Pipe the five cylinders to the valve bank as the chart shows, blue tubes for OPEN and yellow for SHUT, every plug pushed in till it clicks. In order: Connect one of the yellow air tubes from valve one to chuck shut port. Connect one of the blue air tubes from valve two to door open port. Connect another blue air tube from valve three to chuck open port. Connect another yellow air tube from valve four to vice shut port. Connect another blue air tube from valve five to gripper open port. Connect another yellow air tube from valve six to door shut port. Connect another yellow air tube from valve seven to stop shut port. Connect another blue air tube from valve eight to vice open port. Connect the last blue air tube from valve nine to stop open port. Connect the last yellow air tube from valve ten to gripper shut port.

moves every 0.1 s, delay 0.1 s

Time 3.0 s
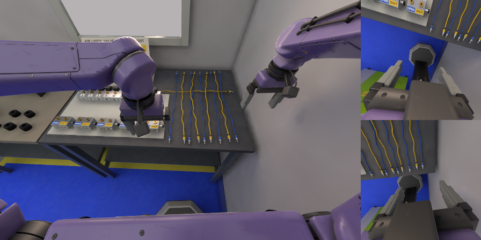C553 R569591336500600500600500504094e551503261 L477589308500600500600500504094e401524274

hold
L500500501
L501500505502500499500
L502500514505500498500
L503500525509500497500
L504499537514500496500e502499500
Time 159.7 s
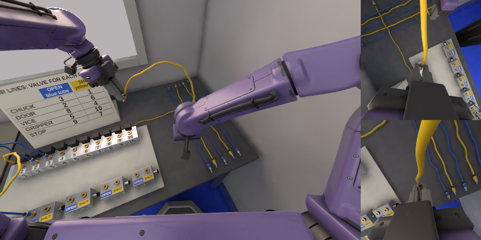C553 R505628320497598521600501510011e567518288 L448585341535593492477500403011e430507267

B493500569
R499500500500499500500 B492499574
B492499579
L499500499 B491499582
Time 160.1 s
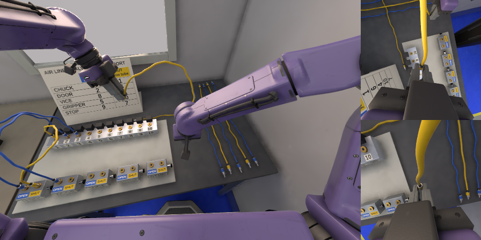C553 R505628320497598521599501510011e568518287 L448585340535593492477500403011e430507267

B491499585
B491499587
B492499587
B491499585
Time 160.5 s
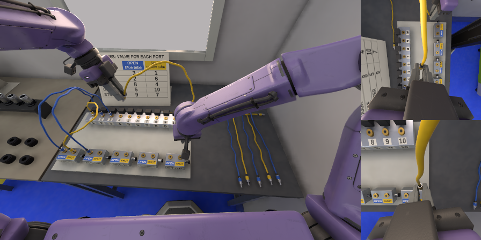C553 R505628320497598521599501511011e568518288 L448585340535593492477501403011e430507268

B491499583
B492499581
B493499577
B493499571
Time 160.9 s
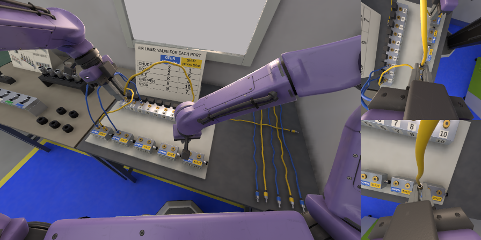C553 R505628320497598521599501511011e568518288 L448585341535593492477501403011e430507268

B493499564
B494499557
B495500549
B496500541
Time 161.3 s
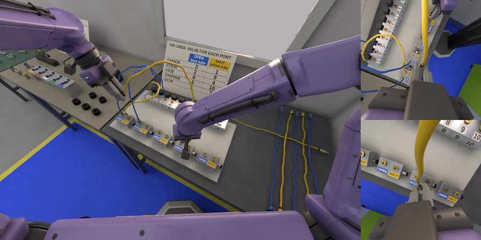C553 R505628320497598521599501511011e568518288 L448585340535593492477501403011e430507267

R502500500 L502500500 B497500532
B498500523
B499500513
R502500500500501500500 L502499501
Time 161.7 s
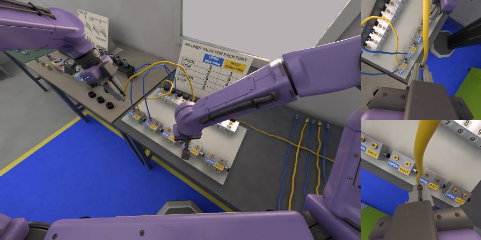C553 R505628320497598521599501511011e567518289 L448585340535593492477501403011e429507265

hold
hold
hold
R499499500
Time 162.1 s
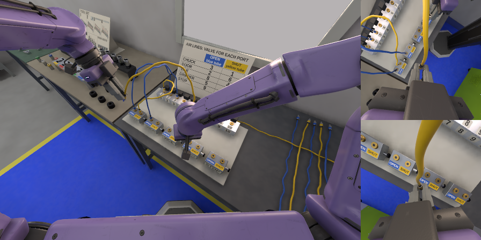C553 R505628320497598521600501510011e566518289 L448584341535593492477500403011e429507265

hold
hold
hold
R501499509502498500500 L506504499500497498500
R502497520505496500500 L512509497499493497500
